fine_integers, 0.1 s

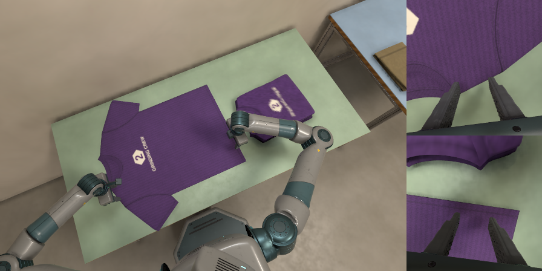R 501 -307 64, 0 0 -100, -100 -1 0, 56. L 496 318 64, 0 0 -100, -100 -1 0, 56. Base. Camera 200 -48 1234, 32 -10 -94, -40 -92 -3
50109,-30667,6390,22291,-22126,-34,5623,49584,31771,6449,-22293,22099,62,5599,0,0,0

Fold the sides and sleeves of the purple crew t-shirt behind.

50113,-30711,6054,22295,-22123,-35,5623,49545,31821,6111,-22294,22101,62,5599,-3,-18,-6
